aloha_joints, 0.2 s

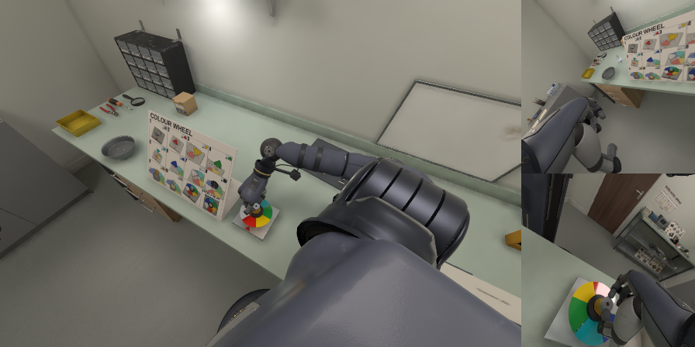R joints 0 56 -18 109 88 -77 -76, 349 -273 87, 0 0 -100, -11 99 0, 11, tips 18 28 107, 18 64 108, 6 44 66, -10 42 59, -22 40 53. L joints 68 61 -57 120 68 -75 32, 511 220 337, 0 0 -100, -92 39 0, 31, tips 16 -15 107, 16 -79 108, 6 -44 74, -10 -40 66, -21 -39 59. Torso joints 798. Head -45 52. Camera 104 -53 703, 43 -43 -79, -71 -71 0
[1.188, 1.073, -0.998, 2.091, 1.191, -1.309, 0.557, 0.32, 0.016, -0.015, 0.107, 0.016, -0.079, 0.108, 0.006, -0.044, 0.074, -0.010, -0.040, 0.066, -0.021, -0.039, 0.059, 0.006, 0.975, -0.307, 1.910, 1.535, -1.336, -1.321, 0.11, 0.018, 0.028, 0.107, 0.018, 0.064, 0.108, 0.006, 0.044, 0.066, -0.010, 0.042, 0.059, -0.022, 0.040, 0.053, 0.798, -0.785, 0.908]

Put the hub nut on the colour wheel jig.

[1.188, 1.073, -0.998, 2.091, 1.191, -1.309, 0.557, 0.33, 0.016, -0.015, 0.107, 0.015, -0.079, 0.108, 0.006, -0.044, 0.074, -0.010, -0.041, 0.066, -0.021, -0.039, 0.059, 0.007, 0.969, -0.312, 1.899, 1.530, -1.334, -1.329, 0.08, 0.017, 0.029, 0.106, 0.019, 0.061, 0.107, 0.006, 0.044, 0.065, -0.010, 0.042, 0.058, -0.022, 0.040, 0.054, 0.798, -0.784, 0.908]
